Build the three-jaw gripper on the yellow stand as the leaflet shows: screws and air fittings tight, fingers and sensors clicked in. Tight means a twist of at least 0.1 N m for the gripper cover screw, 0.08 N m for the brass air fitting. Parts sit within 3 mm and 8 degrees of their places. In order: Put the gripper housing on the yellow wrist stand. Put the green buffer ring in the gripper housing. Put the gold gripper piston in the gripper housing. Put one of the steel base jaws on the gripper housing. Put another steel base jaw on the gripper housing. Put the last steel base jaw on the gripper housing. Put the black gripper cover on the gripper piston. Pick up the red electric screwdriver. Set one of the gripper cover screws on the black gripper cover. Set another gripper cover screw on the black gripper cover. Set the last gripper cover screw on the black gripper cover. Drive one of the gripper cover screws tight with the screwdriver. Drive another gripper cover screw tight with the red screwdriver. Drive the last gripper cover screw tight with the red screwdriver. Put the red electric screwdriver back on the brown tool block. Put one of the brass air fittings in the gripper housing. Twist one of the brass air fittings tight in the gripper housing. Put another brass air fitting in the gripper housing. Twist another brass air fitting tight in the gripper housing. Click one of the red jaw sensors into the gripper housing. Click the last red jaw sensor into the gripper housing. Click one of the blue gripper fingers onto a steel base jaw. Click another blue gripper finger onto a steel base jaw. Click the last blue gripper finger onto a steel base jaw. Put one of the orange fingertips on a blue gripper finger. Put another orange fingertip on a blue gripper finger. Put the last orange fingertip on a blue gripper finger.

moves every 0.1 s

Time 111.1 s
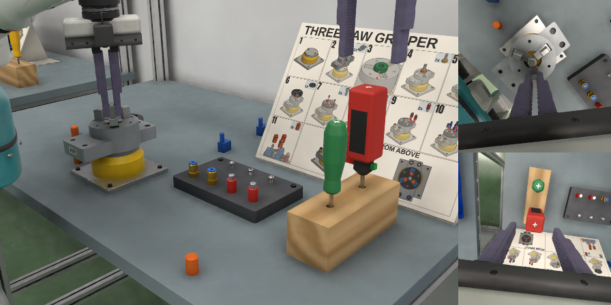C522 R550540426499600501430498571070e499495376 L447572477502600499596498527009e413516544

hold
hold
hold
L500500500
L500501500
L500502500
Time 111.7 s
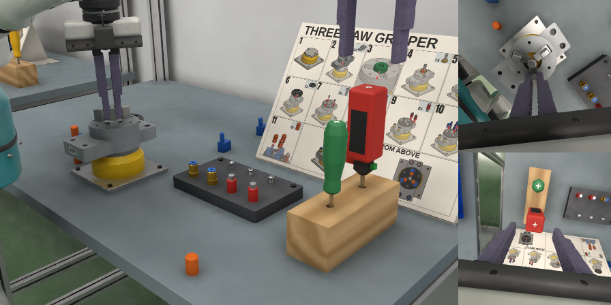C522 R550540426499600501430498571070e499495376 L447573478502600499596498527009e413517544

hold
L500501500
hold
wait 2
L500500500
L500502499
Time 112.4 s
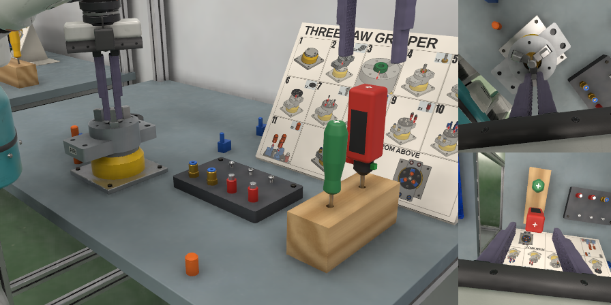C522 R550540426499600501430498571070e499495376 L447574478502600499596498527009e413517544

L500503499
L500503499
hold
L500502499
L500503499
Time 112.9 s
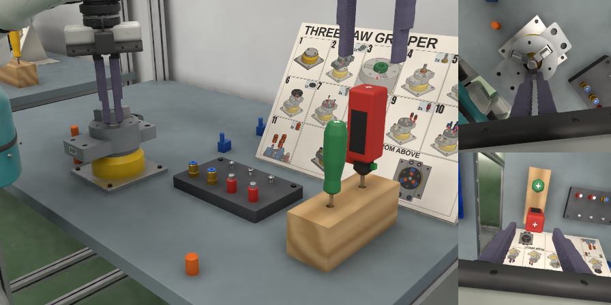C522 R550540426499600501430498571070e499495376 L447575478502600500596498527009e413518544

L500503499
L500503499
hold
L500502500
hold
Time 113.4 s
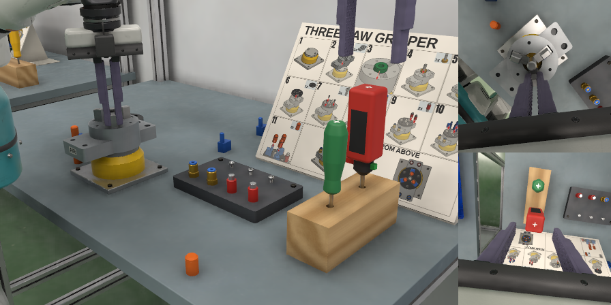C522 R550540426499600501430498571070e499495376 L447577478502600499596498527009e413518544

L500501500
hold
hold
L500501500500500500515
L500501500500500500513
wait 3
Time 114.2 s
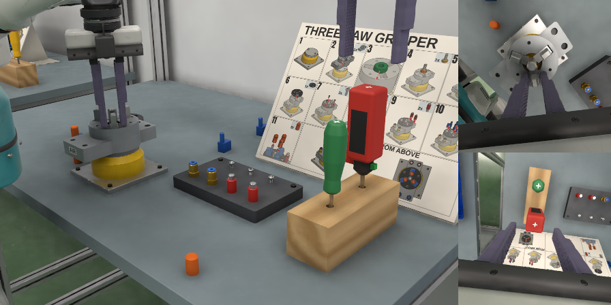C522 R550540426499600501430498571070e499495376 L447577478502600499596498527022e413519544

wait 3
L500499500
L500497500
L500496500
L500495500
L500492500
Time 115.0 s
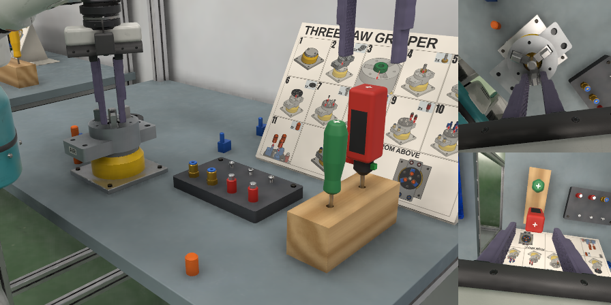C522 R550540426499600501430498571070e499495376 L447575478502600499596498527022e413518544

L501489500
L501487500
L501485501
L500484504
L498484508500499500500
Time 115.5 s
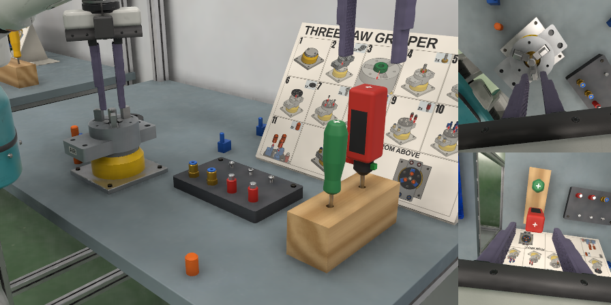C522 R550540426499600501430498571070e499495376 L447568478502600499596498527022e413514544

L496489514500493500500e487491509
L495494519500487500500
L495498523500483500500
L496501524500482500500
L495502525500482500500
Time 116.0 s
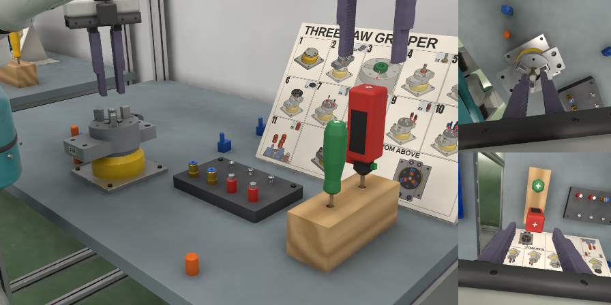C522 R550540426499600501430498571070e499495376 L445565489503600499587498549022e403512550

L494502525500482500500
L495502524500482500500
L496502524500482500540
L497503524500482501540
L497504523500482501540
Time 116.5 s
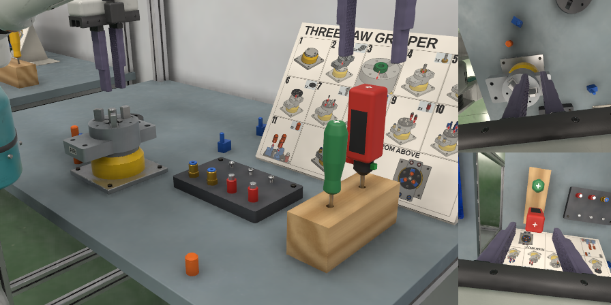C522 R550540426499600502430498571070e499495376 L443566503503600500566498576022e391514556

L496503523501482500540
L495502524501482500540
L494502524500482500540
L494502524500482500540
L495502523500482500540
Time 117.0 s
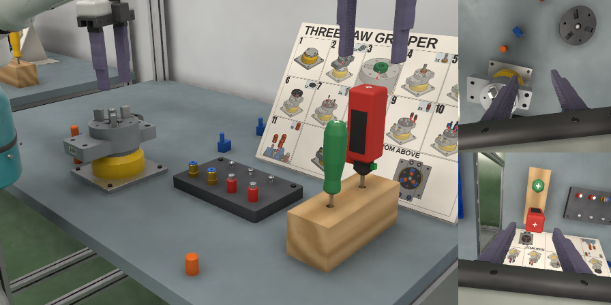C522 R550540426499600501430498571070e499495376 L440568516503600501536498593062e380515560

L496502523501482500540
L496502524501482500540e484498502
L496501525500482500520e484497501
L497502525500482500500
L497502525500483500500
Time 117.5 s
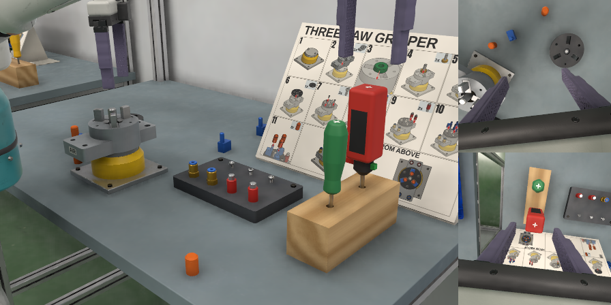C522 R550540426499600501430498571070e499496377 L438569529502600502502498600110e371515561

L497501525500483500500
L497502524500482500500
L497503523501482500500
L497504522501482500500
L496505522500482500500
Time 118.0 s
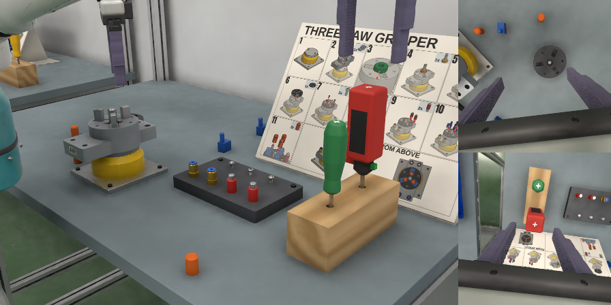C522 R550540426499600501430498571070e499495377 L436570542501600502469498595121e365516561

L496507522500482500500
L497512519500482500500
L497517515500482500500
L498521510501482500500
L499522505501483500500e496503500
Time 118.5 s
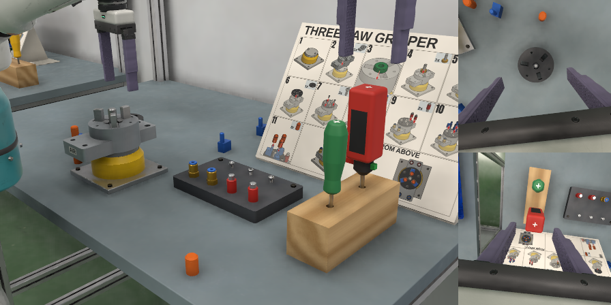C522 R550540426499600501430498571070e499495377 L434577552500600502438498578121e361519561

L499524502500488500500e497502500
L499524501500493500500
L499523500
L499521500
L500518500
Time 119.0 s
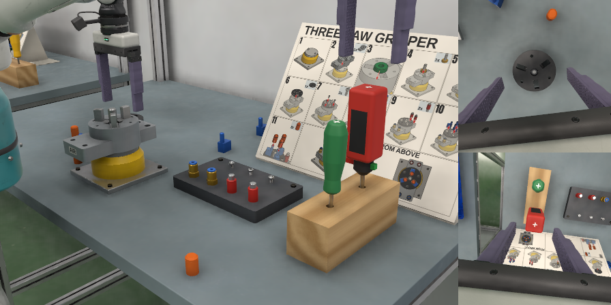C522 R550540426499600501430498571070e499495377 L434590552499600503429498570121e360521561

L500517500
L500515500
L500513500
L500509500
L500507499
